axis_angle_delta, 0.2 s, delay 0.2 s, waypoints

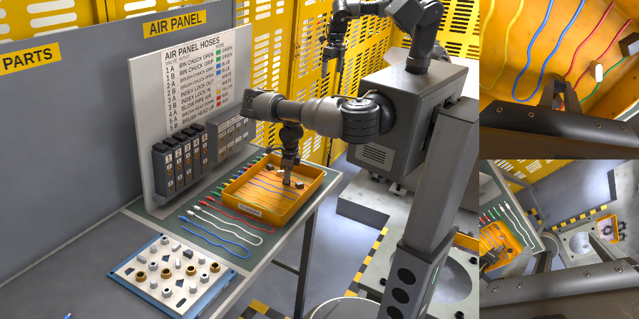R 565 -386 366, 0 0 -100, 0 -100 0, 110. L 447 38 36, 0 0 -100, 47 -88 0, 19. Base. Camera -390 1188 936, 60 -62 -50, -71 -70 2

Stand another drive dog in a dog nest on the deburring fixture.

right position: 0.0 0.0 0.0
left position: -0.2 6.6 3.9; rotation: -0.01 0.03 1.00 10.0; gripper: 0.0
base: 0.1 0.0 -0.1
